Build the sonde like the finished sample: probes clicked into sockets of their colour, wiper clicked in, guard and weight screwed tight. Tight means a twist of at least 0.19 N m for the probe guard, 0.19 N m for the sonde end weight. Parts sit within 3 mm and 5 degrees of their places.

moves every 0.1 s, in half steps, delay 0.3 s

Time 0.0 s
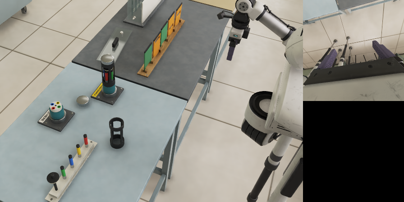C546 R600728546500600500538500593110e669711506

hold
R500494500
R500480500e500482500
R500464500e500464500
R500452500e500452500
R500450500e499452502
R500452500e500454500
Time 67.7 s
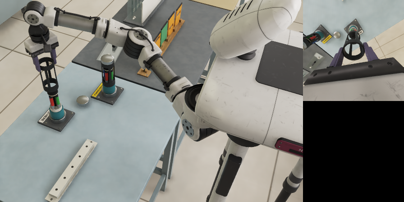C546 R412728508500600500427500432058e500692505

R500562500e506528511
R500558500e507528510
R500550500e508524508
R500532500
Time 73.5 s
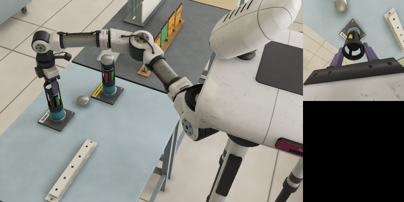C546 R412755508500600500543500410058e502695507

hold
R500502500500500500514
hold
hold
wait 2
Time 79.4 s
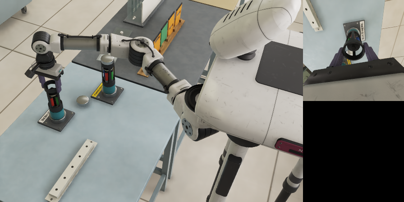C546 R412755508500600500414500550059e502703509

R502498501500608500500
R504498502500606500500e500490500
R504498502500606500500
R504498502500606500500e504488500
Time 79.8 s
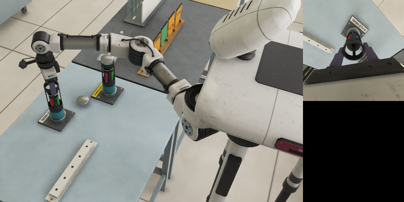C546 R412755508500600500474500597059e502702509

R502498501500606500500
R503498499500606500500
R503498499500606500500e500494500
R503498499500606500500
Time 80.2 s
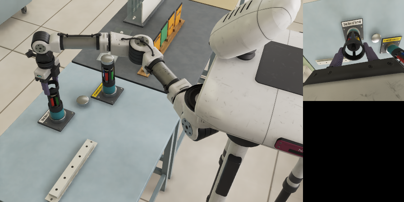C546 R412755508500600500549500587059e502701508

R503498499500606500500e503486499
R503498499500606500500
R503498499500606500500
R501498498500606500500e499488497
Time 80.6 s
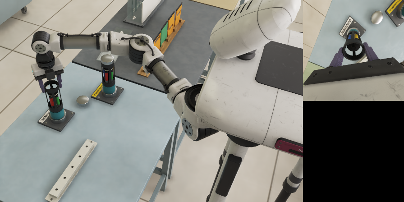C546 R412755508500600500593500537059e502700508

R501498498500606500500
R500498500500606500500
R500498500500606500500e502484496
R500496500500606500500
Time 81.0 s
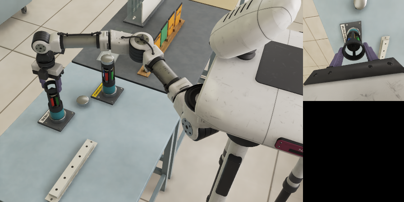C546 R412755508500600500592500461059e502698508

R500496500500582500500
R500496500500542500500
hold
hold
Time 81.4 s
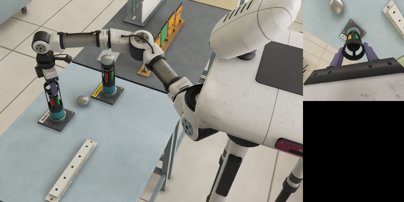C546 R412755508500600500535500406059e503696508

R500496500500500500515
R500496500500500500513
hold
hold
R500502500500492500500
